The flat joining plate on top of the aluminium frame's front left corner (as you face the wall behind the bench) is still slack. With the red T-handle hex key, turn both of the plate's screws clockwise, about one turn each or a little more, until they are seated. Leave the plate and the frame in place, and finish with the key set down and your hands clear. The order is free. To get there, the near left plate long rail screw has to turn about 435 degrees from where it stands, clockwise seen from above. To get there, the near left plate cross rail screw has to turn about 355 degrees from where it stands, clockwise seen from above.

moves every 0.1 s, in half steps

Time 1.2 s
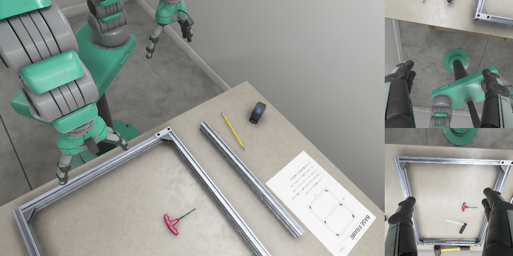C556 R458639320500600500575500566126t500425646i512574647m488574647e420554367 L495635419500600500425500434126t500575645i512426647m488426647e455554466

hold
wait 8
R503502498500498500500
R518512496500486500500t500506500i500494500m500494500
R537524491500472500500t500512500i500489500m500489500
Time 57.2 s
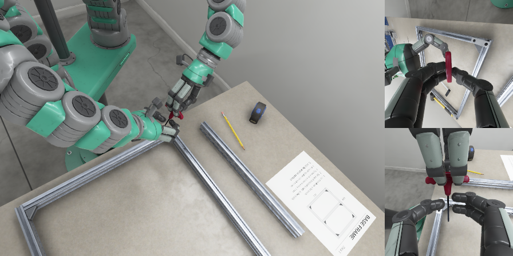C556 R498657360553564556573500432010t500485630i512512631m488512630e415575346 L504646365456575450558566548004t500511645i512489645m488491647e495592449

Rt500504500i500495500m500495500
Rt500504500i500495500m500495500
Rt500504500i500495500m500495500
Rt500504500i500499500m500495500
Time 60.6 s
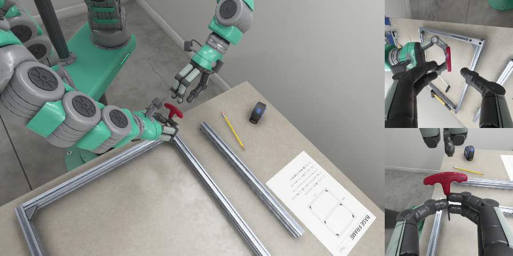C556 R498657360553564556573500431000t500491629i512506631m488505630e415575346 L509638371456575450557566548044t500531645i512470646m488470646e498586452

hold
L500500500
Rt500504499m500494496
L501500502t500503500i500497500m500497500
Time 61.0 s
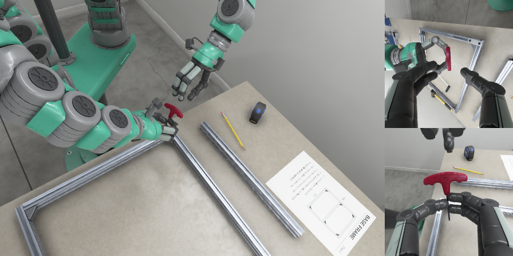C556 R498657360553564556573500432000t500491629i512506631m488505630e415575346 L509637371455575450557566548044t500531645i512470646m488470646e498586452

R498504489495500503500 L505498504t500509500i500491500m500491500
R495508480489500509500 L510496508t500514500i500486500m500486500e507494507
R492514467483500518500 L513494513t500517500i500483500m500482500e510490513
R491518459477500524500 L516492518t500518500i500482500m500481500e511492514
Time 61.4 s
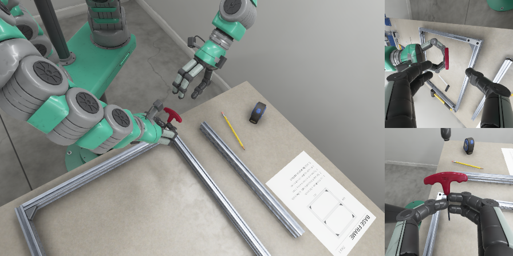C556 R497659356548572551573500432000t500491629i512506631m488505630e419573348 L511636373455575451557566548069t500544646i512458646m488458647e499585454

R490524452472500527500 L519490519t500518500i500481500m500481500e510494513
R489532448470500528500t500505498i500493495m500493495 L520490518t500518500i500481500m500481500e512494512
R492540449468500529500 L520492518t500516500i500484500m500481499
R495546454468502529500t500506497i500492495m500492494 L519492519t500512501i500486500m500487500
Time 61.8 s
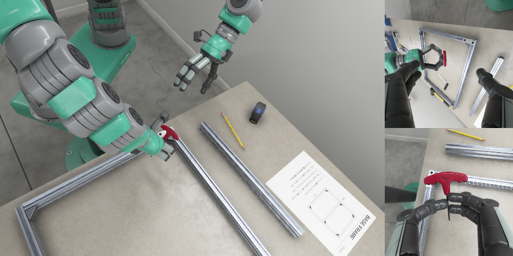C556 R494666345532589534573500432000t500491629i512506631m488505630e432569356 L515634377456575450557566548114t500566646i512435647m488434647e502584456

R498550459467502530500 L514494515i500491500m500492500e509494511
R501552464467500530500 L508496509t500506499
R503556470467500530500 Lt500503499m500499500
R506562475468500529500 L501500502
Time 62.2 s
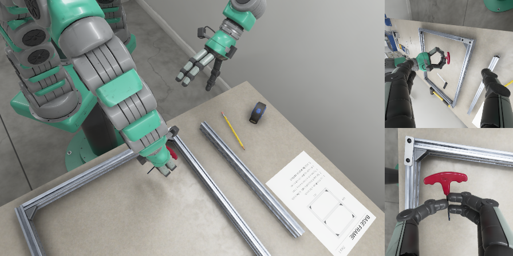C556 R494677337511599512573500432000t500491629i512506632m488505630e450572366 L517633379456575450557566548126t500574646i512426647m488426647e503583458

R510568482476500522500
R511568487484500512500 L500500500
R508558490
R507542493
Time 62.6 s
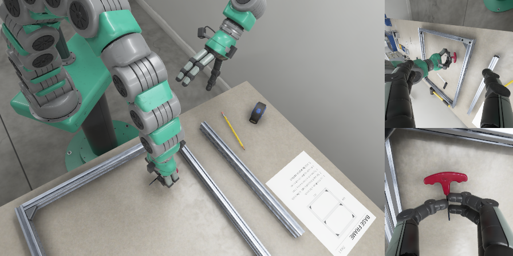C556 R495691333500600501573501432000t500491629i512506632m488505630e463581370 L517633379455575450557566548126t500575645i512426647m488426647e503583458

R505530497t500504498i500493495
R500524500t500503499i500494496m500494495
R500518500
R500512500
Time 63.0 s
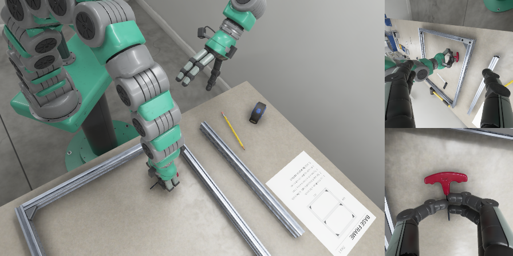C556 R496697333500600500573500432000t500491630i512506632m488505630e465584368 L517633379455575450557566548126t500575645i512426647m488426647e503583458

R500506500
Ri500496497m500500501
Ri500497498m500501502
hold
Rt500501500i500498499m500500501
Ri500499500
Rt500499500i500501500m500501500
Rt500498500i500502500m500502500
Rt500497500i500503500m500503500
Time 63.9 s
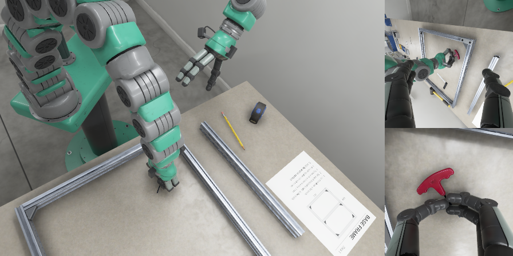C556 R496697333500600500573500432000t500491630i512504630m488502627e465585368 L517633379455575450557566548126t500575645i512426647m488426647e503583458

Rt500497500i500503500m500504500
Rt500494500i500507500m500509501
Rt500489501i500513500m500517502
Rt500485500i500517500m500525503
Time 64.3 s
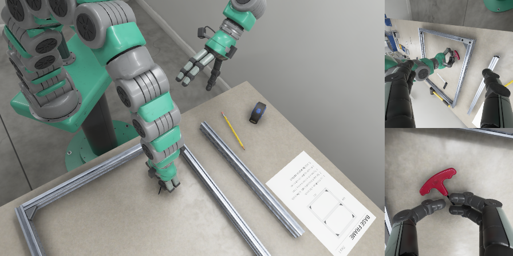C556 R496697333500600500573500432009t500484630i512511630m488510627e465585368 L517633379455575450557566548126t500575645i512426647m488426647e503583458

Ri500515500m500525502
Ri500510500m500521501
Ri500506500m500514501
Rt500493503i500500499m500500501
